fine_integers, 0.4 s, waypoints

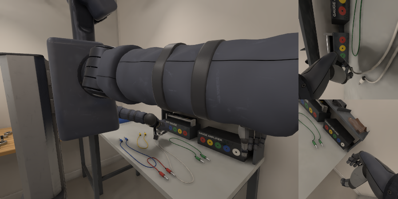R 505 -318 173, 0 0 -100, 94 34 0, 53, tips 15 12 124, 21 81 126, 4 81 125, -12 82 122, -27 84 109. L 526 218 48, 24 67 -71, -95 32 -2, 1, tips 15 -35 124, 16 -58 126, 6 -44 63, -10 -41 57, -22 -41 51. Base. Camera -24 -542 432, 51 85 -15, 86 -52 -2
50461,-31791,17252,18084,25665,-6,5339,1518,1247,12419,2059,8093,12564,379,8078,12526,-1244,8207,12162,-2710,8429,10941,52598,21820,4820,-14210,19709,5673,123,1532,-3498,12404,1598,-5832,12561,622,-4412,6325,-1017,-4140,5670,-2165,-4125,5129,0,0,0

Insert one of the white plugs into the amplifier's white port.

50432,-31855,17223,18082,25662,-4,5377,1528,1217,12421,2056,8110,12565,376,8000,12495,-1247,8198,12165,-2703,8434,10938,51044,19254,7820,-13076,20217,4627,3,1703,-4806,11993,1784,-4628,12135,621,-4513,6230,-1008,-4334,5573,-2120,-4104,5176,1,0,8
